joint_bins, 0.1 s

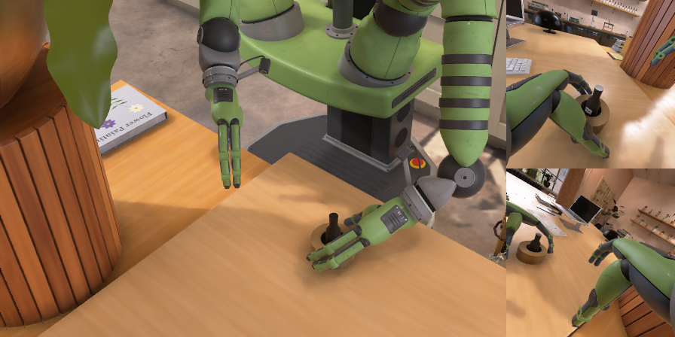R joints -52 51 -18 91 -27 -8 23, 639 279 112, 28 28 -92, 65 65 39, 110, tips 15 -22 143, 23 103 144, 6 103 144. L joints 31 29 -17 103 79 54 -85, 592 476 23, 20 -69 -70, -98 -17 -11, 110, tips 15 22 143, 23 -103 144, 6 -104 144. Torso joints 280. Camera 1281 1023 946, -52 -56 -65, -69 72 -6

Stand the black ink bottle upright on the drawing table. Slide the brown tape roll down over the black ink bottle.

128 128 128 128 128 128 128 238 128 128 128 128 128 128 128 128 128 128 126 127 127 125 129 133 239 128 128 128 128 128 128 128 128 128 128
